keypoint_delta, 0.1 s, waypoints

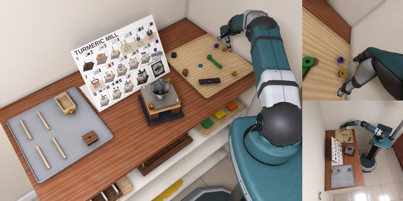R 385 969 1155, 20 98 4, -19 0 98, 66, tips 15 -10 123, 15 99 126, 6 43 74. Base. Camera 1029, -1 78 62, 100 1 0

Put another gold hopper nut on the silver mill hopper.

R501505499498500514502500488t500513500i500493499m500500500 B500500500
